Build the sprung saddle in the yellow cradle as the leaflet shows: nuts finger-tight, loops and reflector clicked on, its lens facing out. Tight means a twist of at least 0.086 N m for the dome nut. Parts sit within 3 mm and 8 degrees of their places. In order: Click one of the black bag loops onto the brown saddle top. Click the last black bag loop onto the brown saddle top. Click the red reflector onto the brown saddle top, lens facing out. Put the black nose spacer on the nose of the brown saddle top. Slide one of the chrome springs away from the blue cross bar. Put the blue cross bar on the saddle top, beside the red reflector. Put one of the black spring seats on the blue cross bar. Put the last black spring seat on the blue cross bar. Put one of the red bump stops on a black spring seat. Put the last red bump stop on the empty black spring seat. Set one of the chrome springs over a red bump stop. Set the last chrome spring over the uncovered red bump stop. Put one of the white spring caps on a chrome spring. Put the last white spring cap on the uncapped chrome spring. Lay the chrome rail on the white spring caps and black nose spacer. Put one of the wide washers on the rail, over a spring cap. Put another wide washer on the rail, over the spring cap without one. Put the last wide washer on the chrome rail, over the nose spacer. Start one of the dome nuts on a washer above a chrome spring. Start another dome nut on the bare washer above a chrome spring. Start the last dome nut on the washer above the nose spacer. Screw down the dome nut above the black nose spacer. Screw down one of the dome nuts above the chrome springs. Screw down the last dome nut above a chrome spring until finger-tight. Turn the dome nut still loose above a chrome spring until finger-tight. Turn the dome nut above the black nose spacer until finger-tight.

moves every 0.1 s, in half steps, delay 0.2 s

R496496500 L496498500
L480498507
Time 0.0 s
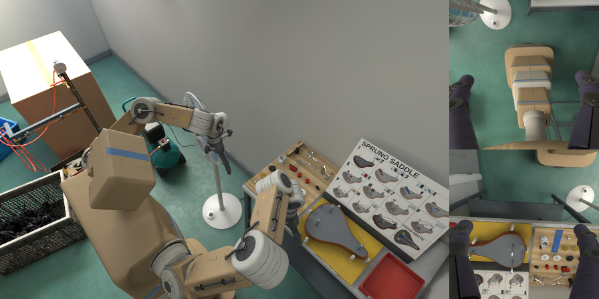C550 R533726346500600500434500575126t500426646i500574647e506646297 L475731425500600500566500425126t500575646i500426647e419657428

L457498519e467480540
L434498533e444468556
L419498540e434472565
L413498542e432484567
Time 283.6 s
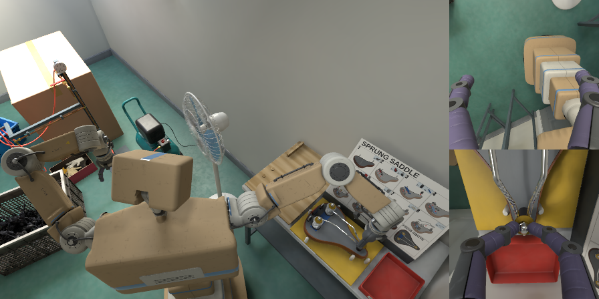C550 R617772349500600499581500558010t500486646i500512647e572675372 L369736413500600500599500513126t500575646i500426647e327663379

Rt500495500i500505500
Rt500494500i500507500
R500496496t500497500i500505500
Ri500502500
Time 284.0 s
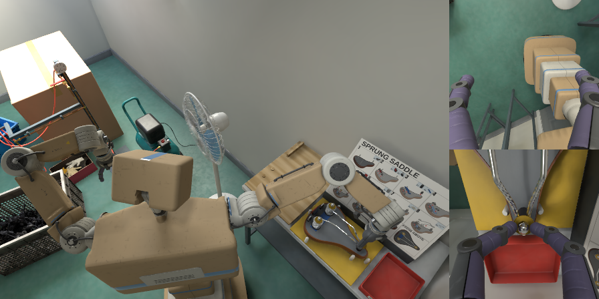C550 R617772350500600499581500559017t500482646i500516647e572675372 L369736413500600500599500513126t500575646i500426647e327663379

R498496498502492500500
R498496498502452500500
R498494498500410500500e505524518
R498494498500388500500
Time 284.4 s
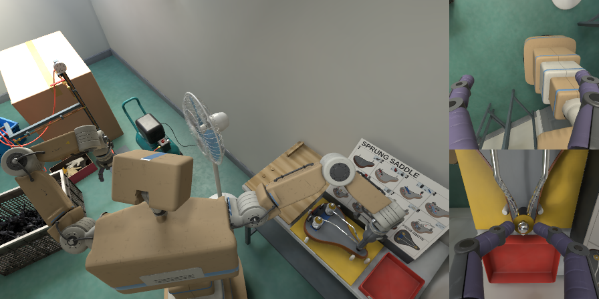C550 R617771349500600500577500564023t500480646i500519647e572675371 L369736413500600500599500513126t500575646i500426647e327663379

R498496498500384502500
R498498498500382502500
R498498498500384500500
R498496496502384500500
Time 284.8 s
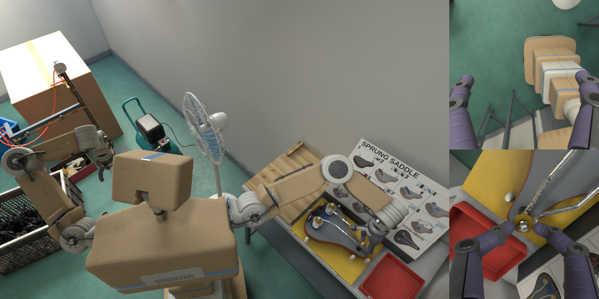C550 R617771350500600500518500598023t500480646i500519647e573680375 L369736413500600500599500513126t500575646i500426647e327663379

R498496498502382500500e502508502
R498498498500382500500e500500500
R498498498500384500500e500500500
R498496498500382500500e500500500
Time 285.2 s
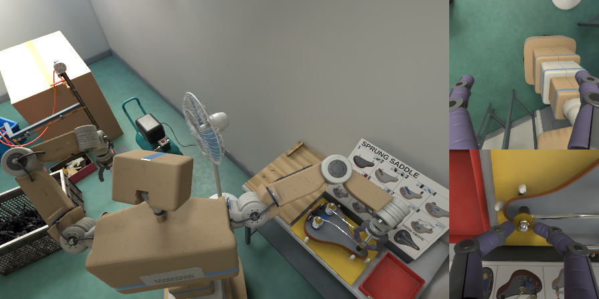C550 R617771350500600500437500578023t500480646i500519647e574683376 L369736413500600500599500513126t500575646i500426647e327663379

R498496496500382500500e500500500
R498496496500380500500e500502502
R498496498500382500500e500500502
R498498498500386500500e500496498
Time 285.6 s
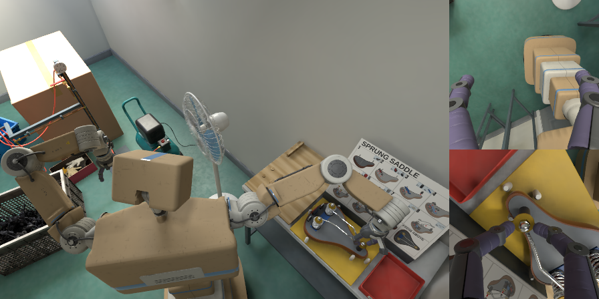C550 R617771349500600500400500503023t500480646i500519647e574683376 L369736413500600500599500513126t500575646i500426647e327663379

R498498498500382500500
R500496498500384500500e500500500
R500496498500384500500e500496498
R498498496502384500500
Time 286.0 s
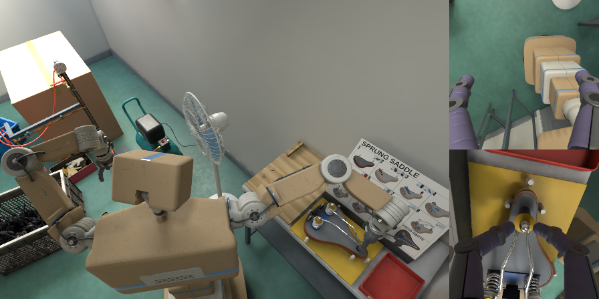C550 R617771349500600499441500419023t500480646i500519647e574684377 L369736413500600500599500513126t500575646i500426647e327663379

R498498496500392500500t500506500i500495500e500500500
R498498496500430500500
R498500498t500506500i500495500
R498500498500496500500t500506500i500495500
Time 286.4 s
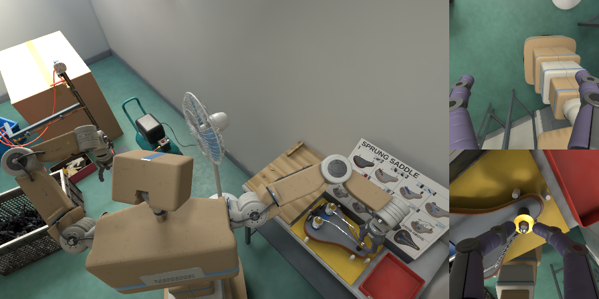C550 R617771349500600500516500401018t500483646i500517647e574684376 L369736413500600500599500513126t500575646i500426647e327663379

R498498498500508500500t500501500i500495500
R498496498500548500500t500502499i500497499
R498498498500592500500t500505497i500492496
R498498498500614500500t500507497i500492496
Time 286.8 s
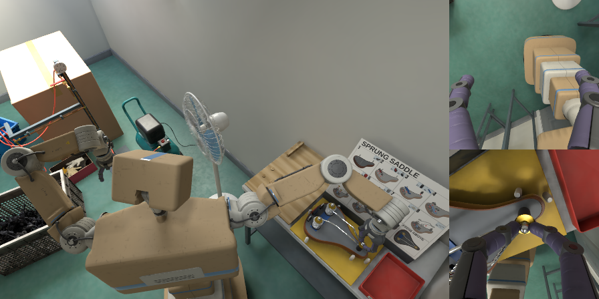C550 R617771349500600500514500401011t500486647i500514647e574683376 L369736413500600500599500513126t500575646i500426647e327663379

R498498498500620500500i500491497
R498496498500620500500e497486492
R498496498500620498500e498492498
R498496498500620498500t500506498e500500502
